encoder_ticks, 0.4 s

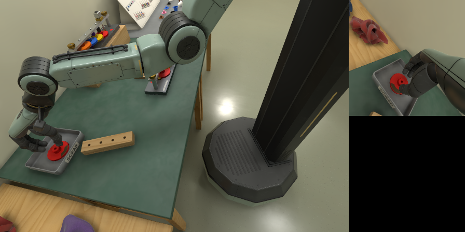R joints -7 36 63 -6 -59 9, 822 90 876, 5 0 -100, 100 -2 5, 32, tips 19 30 149, 31 82 150, 8 82 150, -13 48 80. Torso joints 678. Base. Camera 409 445 1310, 0 -62 -78, -97 18 -15
1970,2454,2764,1981,1378,2151,32,19,30,149,31,82,150,8,82,150,-13,48,80,678,0,0,2048

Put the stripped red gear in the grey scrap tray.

1966,2418,2914,1984,1262,2143,44,19,24,149,31,86,150,8,87,150,-13,48,79,678,0,0,2048
